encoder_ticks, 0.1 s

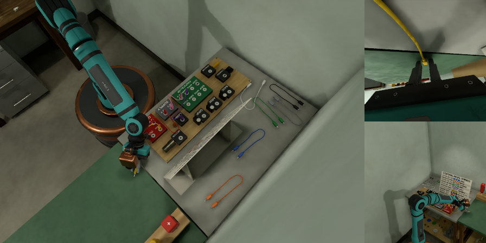R joints -3 0 124 -57 39 91, 695 -81 6, 48 -50 -72, 72 69 0, 19. Camera 1059 23 1019, -39 18 -90, 55 84 -7
2010,2051,3461,1396,2489,3080,19

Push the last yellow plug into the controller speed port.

2010,2053,3460,1396,2489,3079,0
